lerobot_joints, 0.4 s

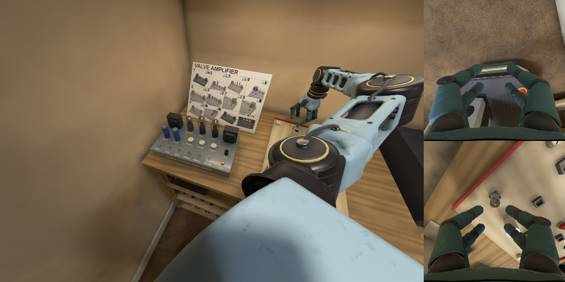R joints 65 110 -93 57 112 -73 145, 149 -764 918, 0 0 -100, -93 37 0, 36, tips 19 -26 131, 19 26 131, -19 26 131, -19 -26 131. L joints -1 30 -88 42 -151 13 50, 50 316 418, -10 0 -99, 98 -17 -10, 40, tips 19 28 131, 19 -28 131, -19 -28 131, -19 27 131. Torso joints 703. Base. Head -47 50. Camera 103 -58 1399, 44 -47 -77, -73 -68 0
{"right_j1.pos": 65.2, "right_j2.pos": 110.1, "right_j3.pos": -93.0, "right_j4.pos": 57.4, "right_j5.pos": 111.8, "right_j6.pos": -72.7, "right_j7.pos": 145.4, "right_grip.pos": 32, "right_thumb_x.pos": 18.5, "right_thumb_y.pos": -25.8, "right_thumb_z.pos": 131.1, "right_index_x.pos": 18.6, "right_index_y.pos": 26.1, "right_index_z.pos": 130.9, "right_middle_x.pos": -18.6, "right_middle_y.pos": 25.6, "right_middle_z.pos": 130.9, "right_ring_x.pos": -18.6, "right_ring_y.pos": -25.9, "right_ring_z.pos": 131.1, "left_j1.pos": -0.7, "left_j2.pos": 30.1, "left_j3.pos": -87.5, "left_j4.pos": 41.5, "left_j5.pos": -151.5, "left_j6.pos": 13.2, "left_j7.pos": 50.0, "left_grip.pos": 36, "left_thumb_x.pos": 18.6, "left_thumb_y.pos": 28.0, "left_thumb_z.pos": 131.3, "left_index_x.pos": 18.6, "left_index_y.pos": -28.3, "left_index_z.pos": 131.3, "left_middle_x.pos": -18.6, "left_middle_y.pos": -27.6, "left_middle_z.pos": 131.4, "left_ring_x.pos": -18.6, "left_ring_y.pos": 27.5, "left_ring_z.pos": 131.4, "t1.pos": 703.1, "forward.pos": 0.0, "left.pos": 0.0, "turn_left.pos": 0.0, "pan.pos": -47.1, "tilt.pos": 50.1}

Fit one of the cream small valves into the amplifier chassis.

{"right_j1.pos": 66.0, "right_j2.pos": 108.0, "right_j3.pos": -98.4, "right_j4.pos": 55.8, "right_j5.pos": 114.8, "right_j6.pos": -68.9, "right_j7.pos": 144.8, "right_grip.pos": 11, "right_thumb_x.pos": 18.5, "right_thumb_y.pos": -12.6, "right_thumb_z.pos": 127.2, "right_index_x.pos": 18.6, "right_index_y.pos": 7.5, "right_index_z.pos": 125.1, "right_middle_x.pos": -18.6, "right_middle_y.pos": 7.1, "right_middle_z.pos": 125.1, "right_ring_x.pos": -18.6, "right_ring_y.pos": -6.2, "right_ring_z.pos": 125.3, "left_j1.pos": -0.7, "left_j2.pos": 30.0, "left_j3.pos": -87.5, "left_j4.pos": 41.5, "left_j5.pos": -151.5, "left_j6.pos": 13.2, "left_j7.pos": 50.0, "left_grip.pos": 36, "left_thumb_x.pos": 18.6, "left_thumb_y.pos": 28.2, "left_thumb_z.pos": 131.3, "left_index_x.pos": 18.6, "left_index_y.pos": -27.9, "left_index_z.pos": 131.6, "left_middle_x.pos": -18.6, "left_middle_y.pos": -28.1, "left_middle_z.pos": 131.6, "left_ring_x.pos": -18.6, "left_ring_y.pos": 28.0, "left_ring_z.pos": 131.7, "t1.pos": 703.1, "forward.pos": 0.0, "left.pos": 0.0, "turn_left.pos": 0.0, "pan.pos": -47.1, "tilt.pos": 50.1}
